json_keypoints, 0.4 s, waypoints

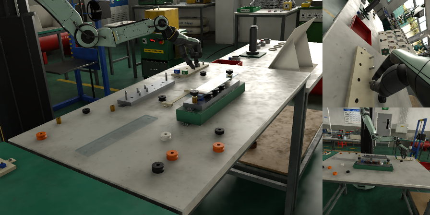R 450 623 35, 36 -2 -93, 34 93 11, 0, tips 19 44 148, 22 65 150, 8 52 82, -13 49 72. Base. Camera 1359 -638 435, -63 69 -37, 75 65 -6
{"arm": {"points": [407.1, 625.2, 146.9, 446.4, 613.8, 33.6, 453.2, 632.4, 35.9], "thumb": [18.9, 44.4, 148.0], "index": [22.0, 64.9, 150.0], "middle": [8.2, 51.7, 81.5], "ring": [-13.0, 48.7, 72.5]}, "base": [0.0, 0.0, 0.000]}

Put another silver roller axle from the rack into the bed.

{"arm": {"points": [407.4, 625.7, 163.8, 446.4, 614.0, 50.5, 453.2, 632.7, 52.6], "thumb": [20.9, 58.5, 143.5], "index": [23.9, 50.7, 144.4], "middle": [8.2, 52.8, 77.2], "ring": [-13.0, 50.0, 68.5]}, "base": [-0.7, 0.0, 0.000]}
